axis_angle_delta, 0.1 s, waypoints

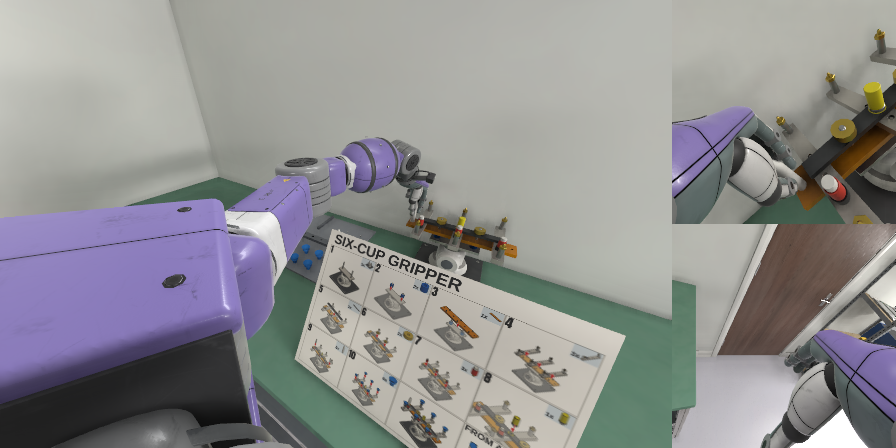R 380 -438 476, 0 0 -100, 98 -18 0, 96, tips 15 -12 123, 21 106 124, 4 106 125, -13 107 122. L 643 537 176, 4 2 -100, -94 -35 -5, 8, tips 15 -35 124, 24 -59 125, 6 -58 125, -10 -43 56. Base. Head 63 32. Camera 127 80 516, 39 76 -52, 89 -45 0

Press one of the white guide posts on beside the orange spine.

right position: 0.0 0.0 0.0; thumb: 0.0 0.0 0.0
left position: 0.0 0.0 0.0; rotation: 0.05 0.99 -0.14 0.3; gripper: 1.0; thumb: 0.0 0.0 -0.1; index: 0.0 -0.1 -0.1; middle: 0.0 -0.1 -0.1; ring: 0.0 0.1 0.1
base: 0.0 0.0 0.0
head: -0.1 0.0
